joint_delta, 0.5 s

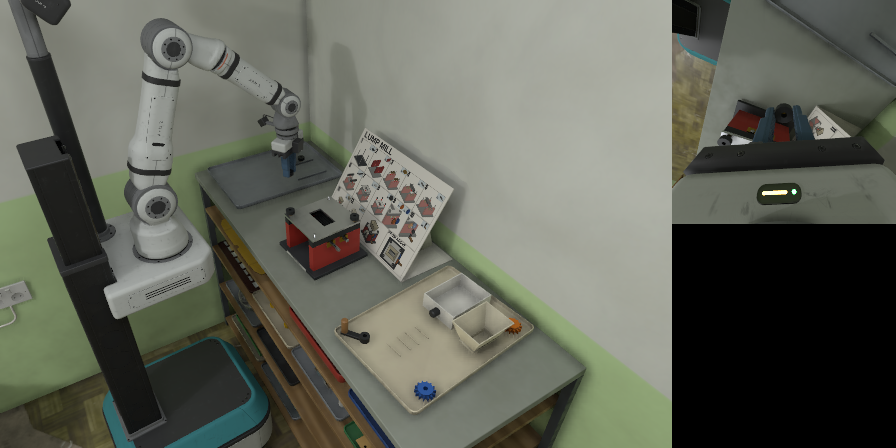R joints 0 12 120 1 48 -120, 480 -1 185, 0 1 -100, 87 49 1, 25. Torso joints 493. Base. Camera -183 -1237 1018, 45 66 -60, 83 -56 0

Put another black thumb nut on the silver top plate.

R630583392492521126475 B500500500
